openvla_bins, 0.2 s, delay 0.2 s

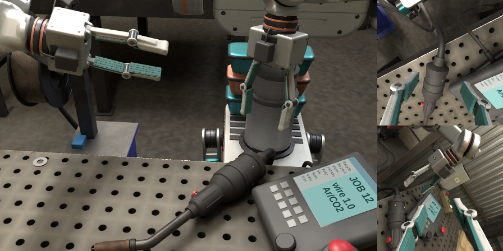R -62 -117 709, 97 17 17, 24 -56 -79, 55. L 161 -24 842, -7 89 45, 71 36 -60, 84. Camera 627, -1 -82 -57

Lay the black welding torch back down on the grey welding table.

done
